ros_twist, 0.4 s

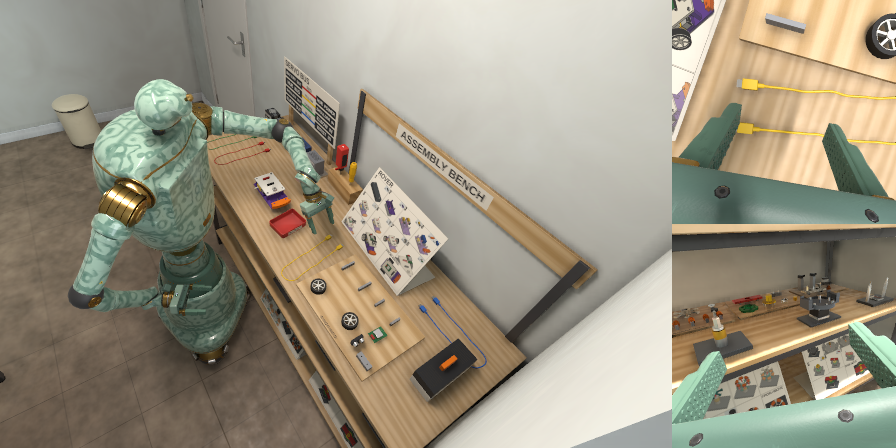R 208 -218 733, 96 26 -7, 27 -94 19, 110. L 596 68 988, 37 -20 -91, -64 -76 -10, 74. Base. Camera 745 -859 2033, -7 67 -74, 97 20 9

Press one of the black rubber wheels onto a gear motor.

right_twist: {linear: {x: 0.000, y: 0.000, z: 0.000}, angular: {x: 0.00, y: 0.00, z: 0.00}}
right_gripper: {position: 0.110}
left_twist: {linear: {x: 0.004, y: -0.239, z: -0.071}, angular: {x: -0.41, y: -0.24, z: -0.06}}
left_gripper: {position: 0.074}
cmd_vel: {linear: {x: 0.000, y: 0.000}, angular: {z: 0.000}}
